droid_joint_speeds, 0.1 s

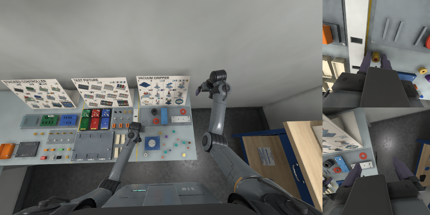R joints 24 1 16 79 -25 -103 9, 552 -327 258, 0 0 -100, 0 -100 0, 94. L joints -12 2 -14 82 3 -70 11, 323 172 21, 1 0 -100, 0 -100 0, 31. Torso joints 726. Base. Camera 212 -2 980, 31 -1 -95, -3 -100 0

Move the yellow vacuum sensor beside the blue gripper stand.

[0.00, 0.00, 0.00, 0.00, 0.00, 0.00, 0.00, 0.00, 0.00, 0.00, 0.00, 0.00, 0.00, 0.00, 0.00, 0.89, 0.000, 0.000, 0.000, 0.00]
